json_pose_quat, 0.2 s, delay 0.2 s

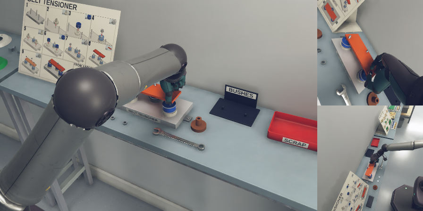R 622 -70 958, -2 -2 -100, 85 52 -3, 8, tips 17 30 106, 18 64 108, 6 43 74, -10 40 66, -22 39 59. Base. Camera -100 -523 1641, 64 43 -64, 52 -85 -6
{"arm": {"position": [0.622, -0.070, 0.958], "rotation": [0.002, -0.488, -0.873, 0.013], "gripper": 0.008, "thumb": [0.017, 0.030, 0.106], "index": [0.018, 0.064, 0.108], "middle": [0.006, 0.043, 0.074], "ring": [-0.010, 0.040, 0.066], "little": [-0.022, 0.039, 0.059]}, "base": [0.000, 0.000, 0.000]}

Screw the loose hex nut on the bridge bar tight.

{"arm": {"position": [0.624, -0.072, 0.959], "rotation": [0.000, -0.060, -0.998, -0.001], "gripper": 0.009, "index": [0.017, 0.064, 0.108], "little": [-0.021, 0.040, 0.059]}}
